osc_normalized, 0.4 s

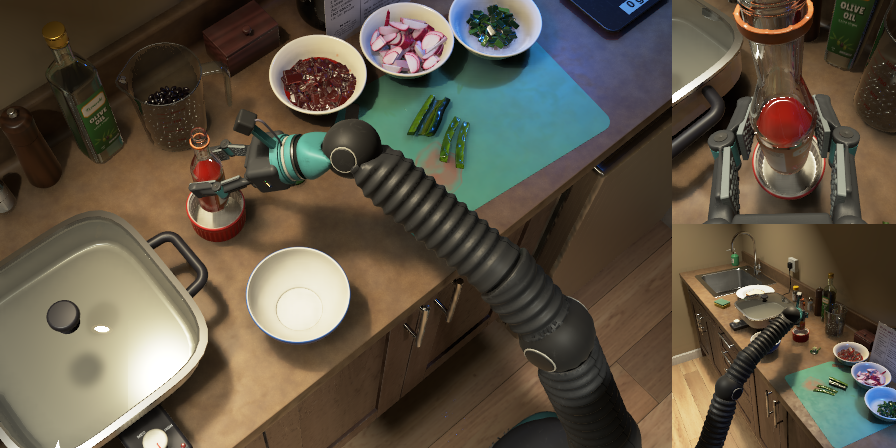R 734 296 1053, 65 63 -43, 70 -72 -1, 45. Camera 102 584 2181, 35 -30 -89, -64 -77 0

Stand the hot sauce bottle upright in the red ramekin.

[0.008, -0.015, -0.247, -0.008, -0.011, -0.013, 0.27]
